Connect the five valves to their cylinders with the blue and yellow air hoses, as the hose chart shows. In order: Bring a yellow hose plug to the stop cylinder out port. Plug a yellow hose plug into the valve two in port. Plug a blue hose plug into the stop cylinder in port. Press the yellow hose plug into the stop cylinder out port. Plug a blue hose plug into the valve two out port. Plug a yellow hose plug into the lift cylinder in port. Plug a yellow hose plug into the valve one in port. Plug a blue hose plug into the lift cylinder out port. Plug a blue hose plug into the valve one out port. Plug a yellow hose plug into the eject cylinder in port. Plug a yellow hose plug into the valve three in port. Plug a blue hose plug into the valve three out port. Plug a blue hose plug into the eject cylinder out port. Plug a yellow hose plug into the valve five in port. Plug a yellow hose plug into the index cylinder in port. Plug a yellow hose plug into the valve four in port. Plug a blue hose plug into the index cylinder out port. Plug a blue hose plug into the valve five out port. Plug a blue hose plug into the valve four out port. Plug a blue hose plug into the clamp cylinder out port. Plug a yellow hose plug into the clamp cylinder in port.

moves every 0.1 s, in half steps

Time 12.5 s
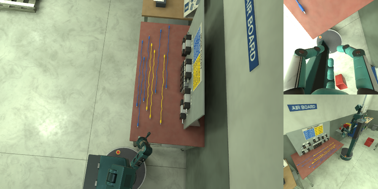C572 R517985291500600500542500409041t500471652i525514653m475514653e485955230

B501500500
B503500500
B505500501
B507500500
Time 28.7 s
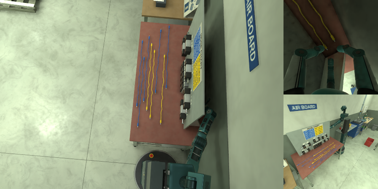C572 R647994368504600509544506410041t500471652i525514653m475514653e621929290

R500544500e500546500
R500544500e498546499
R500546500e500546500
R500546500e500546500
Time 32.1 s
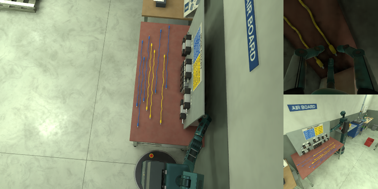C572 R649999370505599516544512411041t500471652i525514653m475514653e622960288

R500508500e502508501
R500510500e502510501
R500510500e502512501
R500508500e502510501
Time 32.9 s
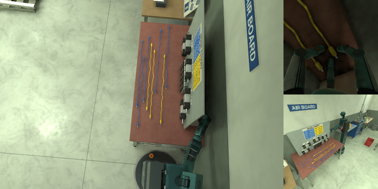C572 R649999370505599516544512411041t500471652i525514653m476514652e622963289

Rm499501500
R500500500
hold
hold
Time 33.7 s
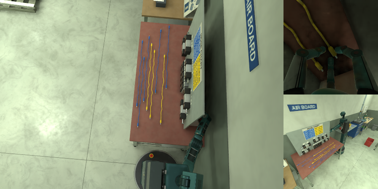C572 R649999370504599513544510411022t500479650i515509649m484509649e623960290

R502500501493500502500t500499502i502501502m498501502
Rt500495503i505503504m496503504e514440525
R501502498497500501500t500501500i494497498m505497498
Rt500498501i504503502m497502502
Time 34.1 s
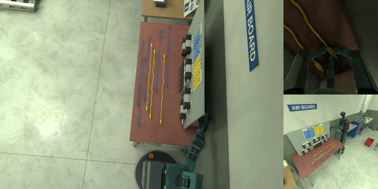C572 R649999370503599510544507410017t500481650i513508649m486508649e625948295

hold
Ri508505504m493504504
R499500497i504502501m496502501
Rt500502500i498499500m502499500e500494500
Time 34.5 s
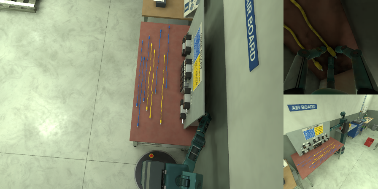C572 R649999370503600509544507410030t500477652i520512653m480511652e625948296

Rt500504500i495497500m504497500
Rt500504500
Rt500504500i496497500m504497500
Rt500504501i495497500m505497500
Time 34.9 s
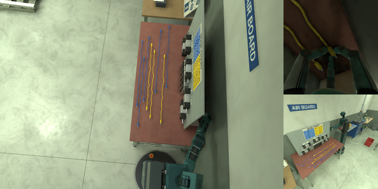C572 R649999370503599510544507410020t500481652i515509653m485509653e625948295

Rt500504501i495497500
Rt500502499i496498498m504498498
Rt500508495i487493492m511493493
Rt500514491i480488486m518489487
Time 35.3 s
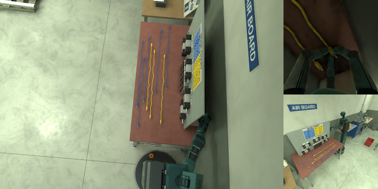C572 R649999370503599510544507410013t500485651i514508653m489506651e625948295

Rt500513493m516491490
Rt500508496i482490489m511494494
Rt500505498i483490490m509495495
Rm510495495
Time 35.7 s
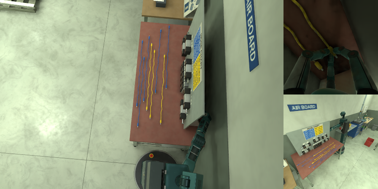C572 R649999370503599510544507410010t500488650i514508652m490506650e625948295

Rt500504498i484491490m509496495
Rt500502499i493496496m504498498
Rt500499500i500500501m499500500
Ri501500500
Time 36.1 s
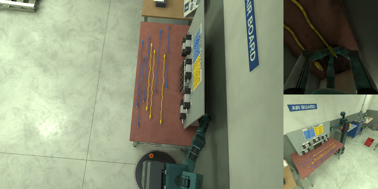C572 R649999370503599510544507410011t500488650i515509653m490506651e625948295

Rt500498500i501501500m498501500
Rt500497500i501501499m498501500
Rt500495500i503502499m496502500
Rt500489502i507504500m489506501
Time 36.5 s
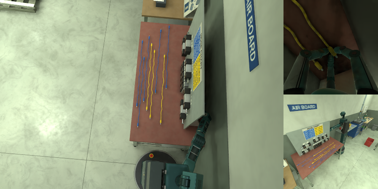C572 R649999370503600509544507410018t500483650i518510652m487507651e625948295

Rm488507501
Rt500494502i504502500m492505501
Ri501500500m497502501
Rt500499501
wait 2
R500502500
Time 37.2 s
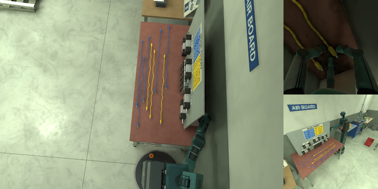C572 R649999370503600509544507410034t500475652i522513652m478513652e625948295

R500506500
R500512500e500510500
R500512500
Rm499501502
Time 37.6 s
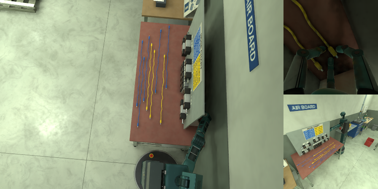C572 R649999370503599510543507410033t500475652i522513652m480512651e625949296

hold
hold
Rm498501502
Rm497502502
Rt500505500i496498500m502499501
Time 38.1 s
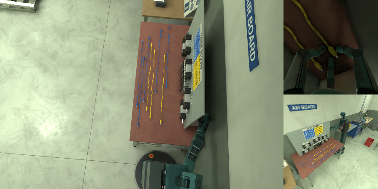C572 R649999370503600509544507410033t500475652i522513652m479512651e625949296

hold
Rt500505500i496498500
Rt500505500i496497500m502499501
R502510501t500505500i496497500m502499501
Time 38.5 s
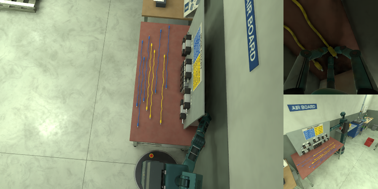C572 R649999370503600509544507410022t500482652i518510653m483510651e625949296

Rt500505500i496497500
Rt500501500i495497500m502499502
Rt500499500i500500499
Ri501500499m502499501
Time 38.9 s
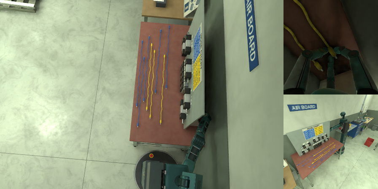C572 R649999370503599510544507410019t500482653i516509653m485509652e625949296

Rt500507497i493496496m503498498
Rt500513494i484491492m511494493
Rt500518491i477487487m517490489
Ri477487487m517490490
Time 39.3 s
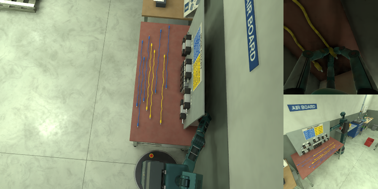C572 R649999370503599510543507410011t500487651i515509652m491505648e625949296

Ri478487487m513493492
R499504497m511494494
R499496497e500488500
R499484497m511495494e501478498
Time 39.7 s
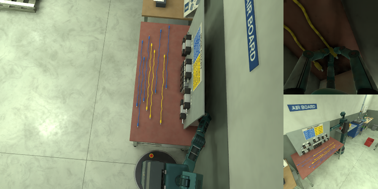C572 R649999370503600509544507410008t500491649i516509652m492505649e625948296

R500466500i477486486m510495494e501466498
R501454498m512493492e504444506
R499444497e508410514
R500446500e506418511
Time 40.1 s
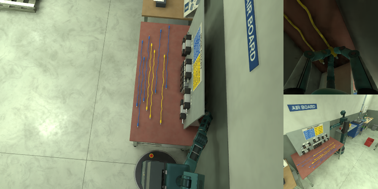C572 R649999370503599510543507410008t500491649i516509652m492505649e626936297

R500460500e501452503
R500468500e499472497
R500466500e499468497
R500464500e500462500
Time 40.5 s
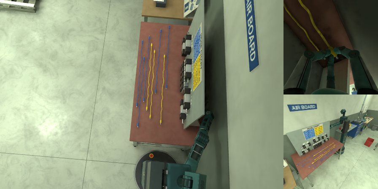C572 R649999370503600509544507410008t500491649i516509652m492505649e626927297

R498466499e500464500
R500464500e500464500
R500466500e499468497
R501466498e499468497
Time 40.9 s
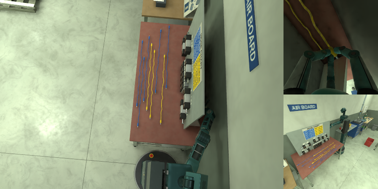C572 R649999370503599510544507410008t500491649i516509652m492505648e626919297

R501462498e499464497
R500458500e500456500
R500462500e500460500
R500466500e500464500
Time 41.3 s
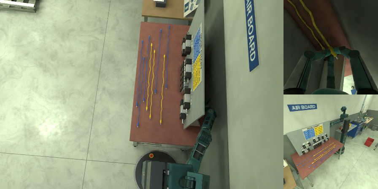C572 R649998370503599510544507410008t500491649i516509652m492505648e626911297

R500468500e500466500
R500468500e498468499
R500466500e498468499
R498466499e498468499
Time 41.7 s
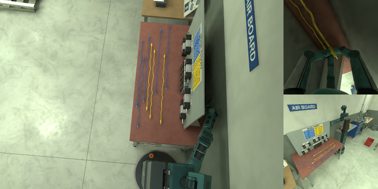C572 R649990370503600509544507410008t500491649i516509652m492505648e626905297

R500464500e499466497
R501468498e499474497
R501476498e492508486
hold
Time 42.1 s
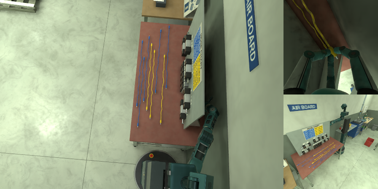C572 R649984370503600509544507410008t500491649i516509652m492505648e626901296

hold
hold
hold
hold
R499492504503498499500e489544483
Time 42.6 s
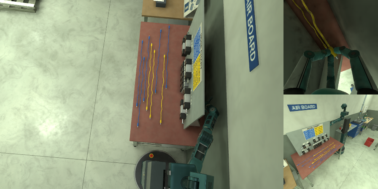C572 R649985370503600509544507410008t500491649i516509652m492505648e625902295

R496484499503500497500
R493472484504500495500
R491456479507500494500
R489442479509500493500
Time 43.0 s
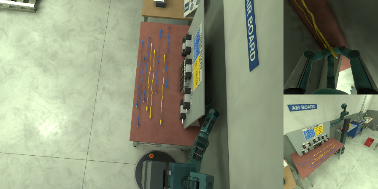C572 R648980368505599512544509411008t500491649i516509652m492505648e620921287

R488428480509500495500
R491418484506500496500
R495410490505500498500
R497406490m512494492
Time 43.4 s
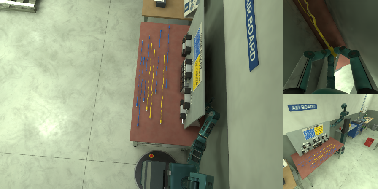C572 R646963364509598518545512411008t500491649i516509652m492505648e618927283

R497408490503500499500t500509495m512495492
R495408491504500500500m512495492
R495406491504500500500m512495492
R497404490505500498500m512495492
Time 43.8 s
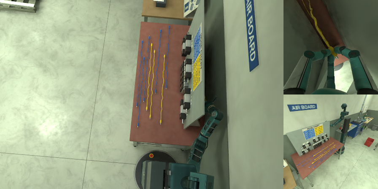C572 R645943362510597521545515412008t500491649i516509652m492505648e619923285

R497406490507500498500m512495492
R498408493507500498500m512495492
R498408493507500498500m512495492
R498408493509500499500m512495492
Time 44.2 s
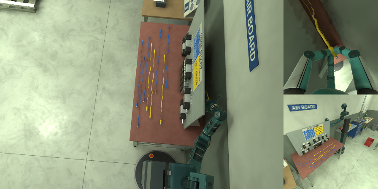C572 R645924361512596527545519413008t500491649i516509652m492505648e622917288

R497410490511498500500m512495492
R498412488512498498500m512495492
R501410487512500498500m512495492
R501408487512500496500m512495492
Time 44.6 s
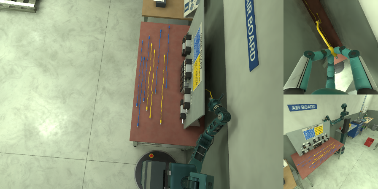C572 R645905359512593535546526415008t500491649i516509652m492505648e626909291

R499410487515500495500m512495492
R497412486517500494500m512495492
R497412486521500491500m512495492
R498412484523500490500m512495492
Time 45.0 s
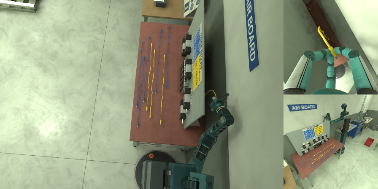C572 R645885356517587546547534419008t500492649i516509652m492505648e629902293

R497412480524500488500m512495492
R500410478524500488500m512495492
R500412478524500488500m512495492
R500414478524500488500m512496492
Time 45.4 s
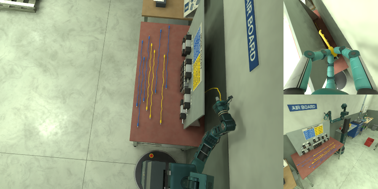C572 R644866353524576561550544426007t500492649i516509652m492504648e632895294

R501414477522502487500m512496492
R499414474522502487500m512496493
R499414474520504487500m512496493
R500414472521504485500m512496493
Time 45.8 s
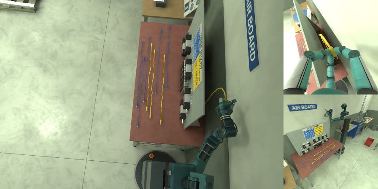C572 R645850348530564570553550432007t500492649i516509652m492504648e635886294

R502416468521504485500m512496493
R501420464521504485500m512496493
R501428466520504487500m512496493
R500440472517504489500m512496493
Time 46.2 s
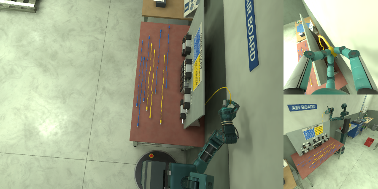C572 R645832342539549578557554438007t500492649i516509652m492504648e639878293

R499458480511504494500m512496493
R498474488507502494500i476486485m512496493
R499490497m512497493
Rm512497493
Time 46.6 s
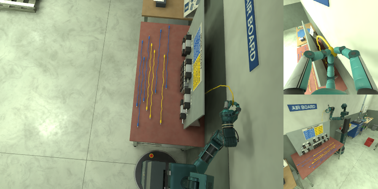C572 R645824338543541580559555441007t500492649i516509652m492504648e640874293

Rm512497493
Rm512497493
Rt501509495m512497493
Rt501509495m512497494
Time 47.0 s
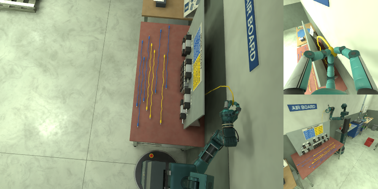C572 R645824338543541580559555441007t500492649i516509652m492504648e639875293

Rt501509495m512497494
Rt501509495m512497494
Rt501509495m512497493
Rt501509495m512497493
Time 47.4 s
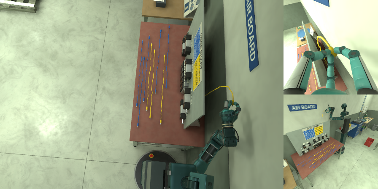C572 R645824338543541580559555441007t500492649i516509652m492504648e639875293

Rt501509495m512497493
Rt501509495m512497493
Rt501509495m512497494
Rt501509495m512497494
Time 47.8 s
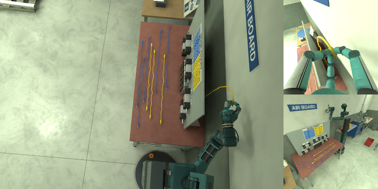C572 R645824338543541580559555441007t500492649i516509652m493504648e639875293

Rt501509495m512497494
Rt501509495m512497493
Rt501509495m512498493
Rt501509495m512498493
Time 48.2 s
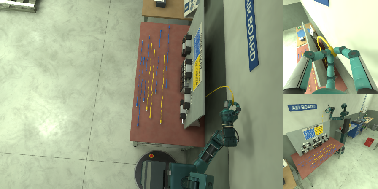C572 R645824338543541580559555441007t500492649i516509652m493504648e639875293

Rt501509494m512498493
Rt501509494m512498493
Rt501509495m512498494
Rt501509495m512498494
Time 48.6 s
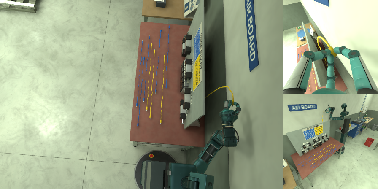C572 R645824338543541580559555441007t500492649i516509652m493504648e639875293

Rt501509495m512498494
Rt501509495m512498494
Rt501509495m512498494
Rt501509495m512498494
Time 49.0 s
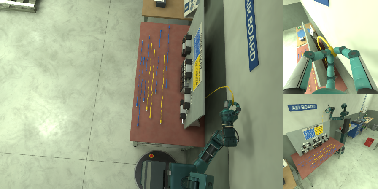C572 R645824338543541580559555441007t500492649i516509652m493504648e639875293

Rt501509495m512498494
Rt501509495m512498494
Rt501509495m512498494
Rt501509495m512498494
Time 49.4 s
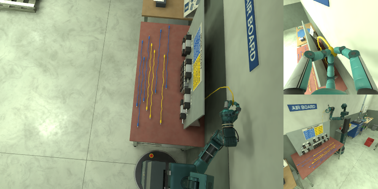C572 R645824338543541580559555441007t500492649i516509652m493504648e639875293

Rt501509495m512498494
Rt501509495m512498494
Rt501509494m512498493
Rt501509494m512498493
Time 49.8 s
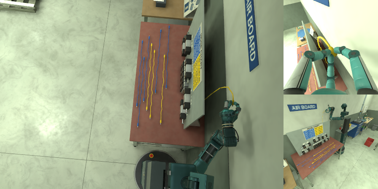C572 R645824338543541580559555441007t500492649i516509652m493504648e639875293

Rt501509495m511499494
Rt501509495m511499494
Rt501509495m511499494
Rt501509495m511499494
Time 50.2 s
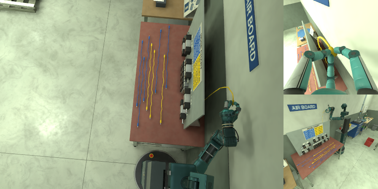C572 R645824338543541580559555441007t500492649i516509652m493504648e639875293

Rt501509495m511499494
Rt501509495m511499494
Rt501509494m511499494
Rt501509494m511499494
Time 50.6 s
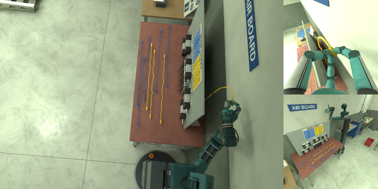C572 R645824338543541580559555441007t500492649i516509652m492504648e639875293

Rt501509494m511499494
Rt501509495i475486484m511499494
Rt501509495m511499494
Rt501509495m511499494
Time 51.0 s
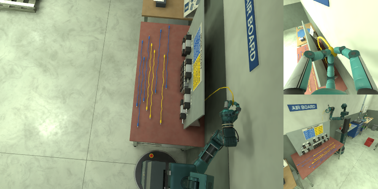C572 R645824338543541580559555441007t500492649i516509652m492504648e639875293

Rt501509495m511499494
Rt501509495m511499495
Rt501509495m511499495
Rt501509495m511499495
